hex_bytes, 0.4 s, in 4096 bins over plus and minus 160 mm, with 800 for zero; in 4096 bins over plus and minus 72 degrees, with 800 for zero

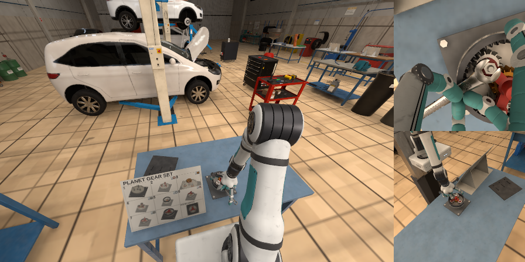R 168 806 424, -17 99 -3, 83 16 53, 7, tips 0 -7 126, 89 -29 145, 7 11 133, -10 11 133, -89 -29 145. Base. Camera 883, 0 63 78, 100 0 0

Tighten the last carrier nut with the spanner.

7FE78580E7E4835951FFF8007EA8108647E67C880B81080B7EC8198167857DA7BA800800800
